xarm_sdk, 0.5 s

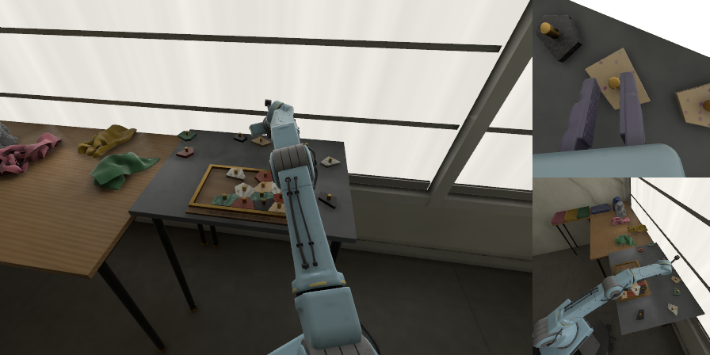R 863 -274 898, 70 -2 -71, -3 -100 0, 21. Base. Head -27 40. Camera 16 146 1446, 68 -35 -64, -45 -89 0
arm.set_servo_cartesian([863.0, -274.1, 897.5, 179.8, -44.7, -1.6])
arm.set_gripper_position(249)
base.move(0.0, 0.0, 0.0)
head.move(-26.9, 40.0)

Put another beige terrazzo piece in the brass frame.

arm.set_servo_cartesian([866.1, -270.6, 876.9, 180.0, -44.9, -1.8])
